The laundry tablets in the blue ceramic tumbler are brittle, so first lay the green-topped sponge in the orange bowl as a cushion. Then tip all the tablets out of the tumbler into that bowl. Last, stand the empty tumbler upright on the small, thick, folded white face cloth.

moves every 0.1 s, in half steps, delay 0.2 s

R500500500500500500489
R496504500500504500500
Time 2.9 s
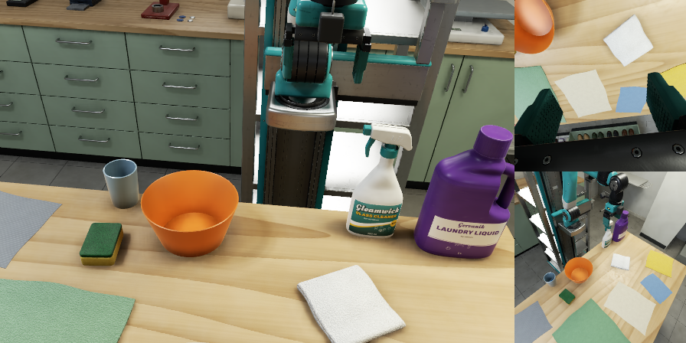C536 R529570410500600500600500491094e533513487

R488510500500510500500
R472520500502524499500
R454532502501538497500
R440544501501550497500
R428554501501560497500
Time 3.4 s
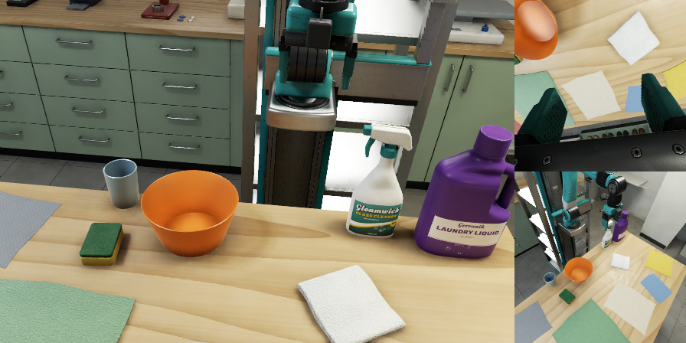C536 R525573410501600501598500479083e533513487

R423558500501566497500
R422554503501566497500
R420556504501566495500
R419556505500566496500
R419558505500568496500
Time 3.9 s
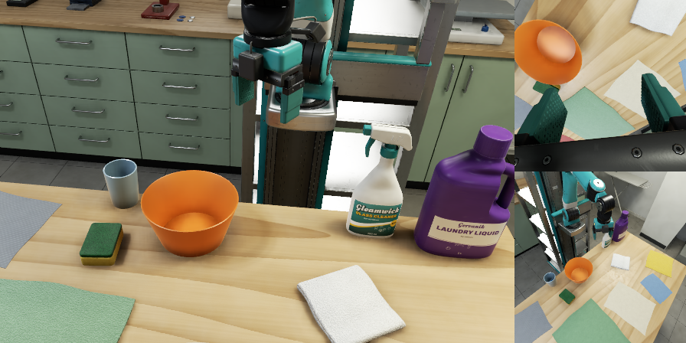C536 R506587410504600500573497431083e528514482

R420558504501568497500
R420558504501566497500
R420560504500566496500
R422558503500564496500
R422558503500564496500
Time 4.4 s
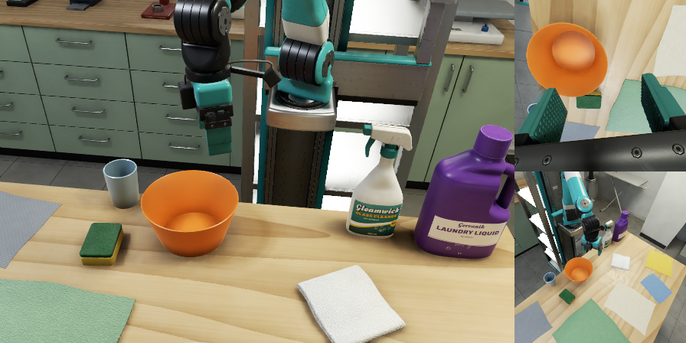C536 R485602411507600497520496402083e518518474

R423558504500566496500
R421560505498566497500
R421560505498566497500
R420558504498566497500
R423558504500566496500
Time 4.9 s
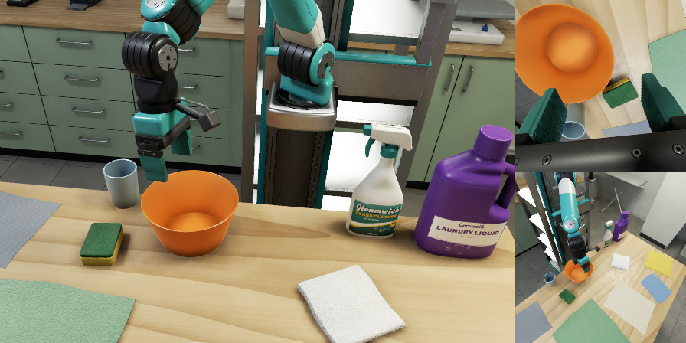C536 R465618412509599491462495408083e503525467

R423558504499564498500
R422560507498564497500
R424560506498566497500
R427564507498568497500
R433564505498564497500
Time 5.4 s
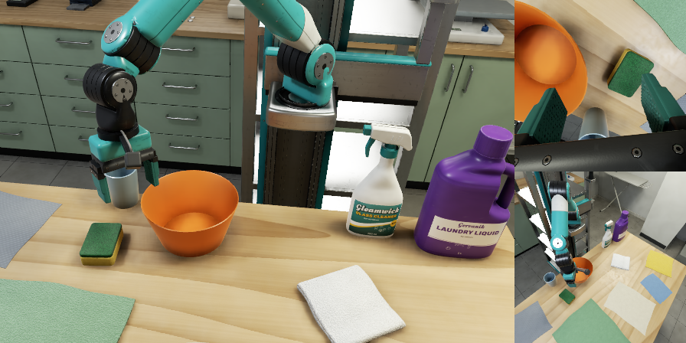C536 R444633413506599486417497445083e488535463

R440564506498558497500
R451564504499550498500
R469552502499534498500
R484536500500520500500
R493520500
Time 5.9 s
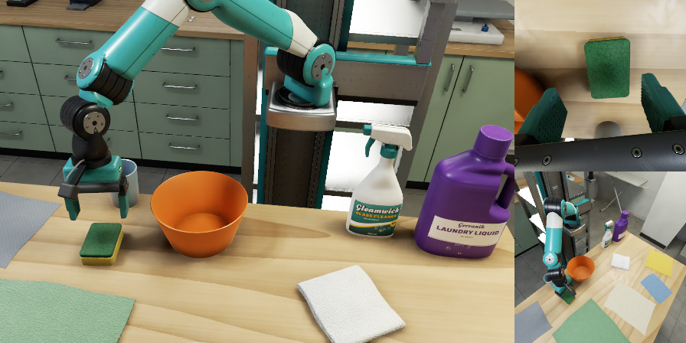C536 R429650414501599483400500493083e476549460

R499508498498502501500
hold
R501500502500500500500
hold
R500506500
